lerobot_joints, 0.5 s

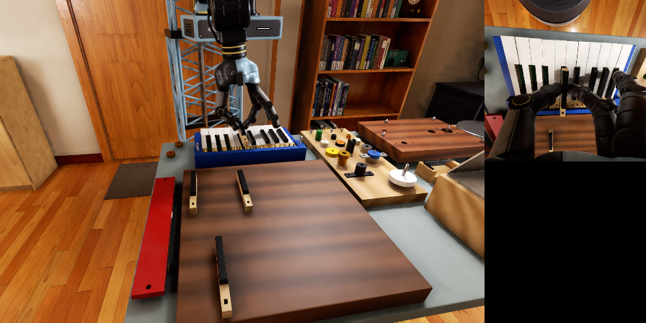R joints 24 39 9 132 0 10 -92, 514 -100 62, 2 10 -100, 26 96 10, 5, tips 0 -16 175, 30 95 176, 0 12 177, -30 95 177. Torso joints 580. Camera 1136 -387 337, -78 37 -51, 42 91 1
{"j1.pos": 23.9, "j2.pos": 39.4, "j3.pos": 9.1, "j4.pos": 131.6, "j5.pos": -0.5, "j6.pos": 9.8, "j7.pos": -91.6, "grip.pos": 3, "thumb_x.pos": 0.0, "thumb_y.pos": -16.1, "thumb_z.pos": 175.1, "index_x.pos": 30.3, "index_y.pos": 94.7, "index_z.pos": 176.2, "middle_x.pos": 0.0, "middle_y.pos": 12.4, "middle_z.pos": 177.4, "ring_x.pos": -30.3, "ring_y.pos": 94.7, "ring_z.pos": 176.6, "t1.pos": 580.2}

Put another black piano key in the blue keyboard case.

{"j1.pos": 24.3, "j2.pos": 41.0, "j3.pos": 9.2, "j4.pos": 130.8, "j5.pos": -0.9, "j6.pos": 9.6, "j7.pos": -91.9, "grip.pos": 0, "thumb_x.pos": 0.0, "thumb_y.pos": -5.4, "thumb_z.pos": 171.3, "index_x.pos": 30.3, "index_y.pos": 95.2, "index_z.pos": 176.0, "middle_x.pos": 0.0, "middle_y.pos": -3.5, "middle_z.pos": 170.5, "ring_x.pos": -30.3, "ring_y.pos": 94.6, "ring_z.pos": 176.7, "t1.pos": 580.2}
